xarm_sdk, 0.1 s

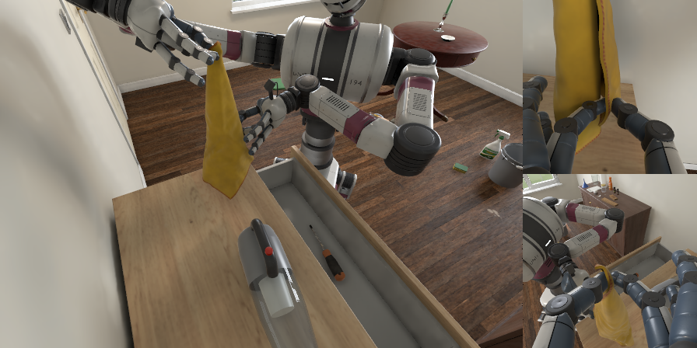R 492 -213 617, -22 86 -47, 97 24 0, 0, tips 0 -7 145, 23 78 145, 0 7 149, -23 77 145. L 423 -200 388, 73 -66 -19, -67 -74 0, 0, tips 0 8 146, 23 -78 145, 0 -5 148, -23 -83 144. Camera 962 45 826, -65 -21 -73, -31 95 0
right.set_servo_cartesian([491.8, -213.4, 616.8, -179.8, -62.1, 104.0])
right.set_gripper_position(0)
right.move_thumb(0.0, -7.3, 145.0)
right.move_index(23.0, 77.9, 145.3)
right.move_middle(0.0, 7.2, 149.1)
right.move_ring(-23.0, 77.2, 145.0)
left.set_servo_cartesian([423.2, -200.5, 387.7, -179.7, -78.9, -42.5])
left.set_gripper_position(0)
left.move_thumb(0.0, 8.3, 146.0)
left.move_index(23.0, -78.1, 144.9)
left.move_middle(0.0, -5.4, 147.6)
left.move_ring(-23.0, -83.0, 143.7)

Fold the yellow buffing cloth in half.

right.set_servo_cartesian([493.2, -215.1, 613.6, -179.8, -62.1, 99.1])
right.move_thumb(0.0, 21.4, 126.7)
right.move_index(23.0, 78.6, 144.9)
right.move_middle(0.0, -38.1, 114.1)
right.move_ring(-23.0, 78.0, 145.1)
left.set_servo_cartesian([417.1, -193.1, 411.2, -180.0, -70.5, -41.8])
left.move_thumb(0.0, -21.7, 127.4)
left.move_index(23.0, -77.7, 145.0)
left.move_middle(0.0, 36.6, 115.5)
left.move_ring(-23.0, -88.2, 139.8)
